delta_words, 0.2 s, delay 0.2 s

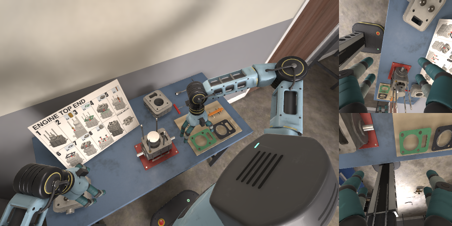R 162 708 354, 16 96 -23, 91 -6 40, 112, tips 19 -66 131, 19 66 131, -19 65 131, -19 -66 131. L -230 640 116, 15 98 14, -69 0 73, 82, tips 19 49 131, 19 -49 131, -19 -49 131, -19 49 131. Base. Camera 923, 5 84 54, 100 -6 0

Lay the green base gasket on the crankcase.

R right 88 down 94 away 35 tipaway 7 cw 47i500500500m500500500r500500500 L right 0 tipaway 0 open 1t500500500i500500500m500500500r500500500 B500500500
